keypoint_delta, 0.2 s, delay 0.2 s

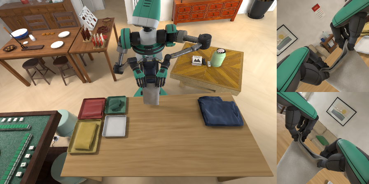R -29 811 694, 18 90 -41, 36 -44 -82, 1, tips 16 39 126, 22 58 127, 4 53 127, -12 47 122, -27 49 109. L 74 810 685, -18 90 -40, 37 44 82, 0, tips 16 -33 125, 24 -48 125, 4 -48 126, -13 -47 121, -28 -49 109. Base. Camera 1108, -7 79 61, 100 9 0

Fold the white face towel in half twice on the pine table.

R500500500501498496498502503t500518495i499490497m500493497r500500500l500500500 L500500500499499496502503503t501477492i496512495m501506496r500500500l500500500 B454499501
